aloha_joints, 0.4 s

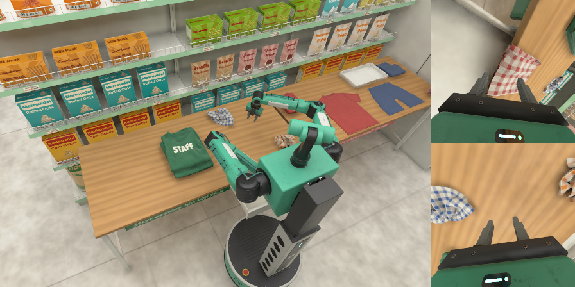R joints 80 33 -83 86 77 -88 -73, 675 -172 964, 9 0 -100, -82 -57 -7, 43. L joints 79 -1 -131 132 32 -100 70, 313 19 832, 58 2 -81, 79 23 57, 65. Torso joints 673. Base. Camera -431 708 2359, 56 -30 -77, -43 -90 4
[1.370, -0.013, -2.289, 2.312, 0.566, -1.751, 1.215, 0.59, 1.389, 0.578, -1.446, 1.501, 1.348, -1.529, -1.269, 0.39, 0.673, 0.000, 0.000, 0.000]

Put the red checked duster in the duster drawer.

[1.373, -0.115, -2.419, 2.263, 0.481, -1.800, 1.146, 0.54, 1.391, 0.578, -1.444, 1.501, 1.349, -1.532, -1.269, 0.39, 0.671, 0.000, 0.000, 0.000]
